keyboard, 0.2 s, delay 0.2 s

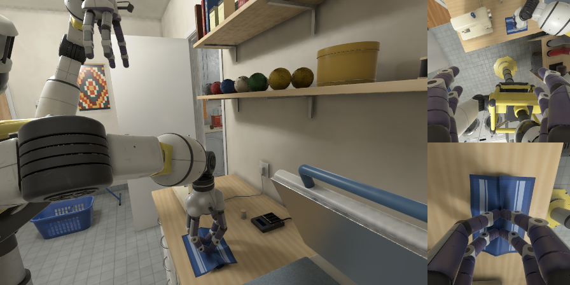R -59 568 743, 0 100 0, -92 0 -39, 0, tips 30 -7 235, 29 15 235, -29 11 235, -29 -11 235. L -401 -171 892, 0 100 0, 13 0 -99, 202, tips 29 117 235, 29 -117 234, -29 -117 234, -29 117 234. Camera 592, -1 21 98, 100 6 0

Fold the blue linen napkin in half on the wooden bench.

R> r3 thumb 0 0 1 index 0 -1 1 middle 0 0 1
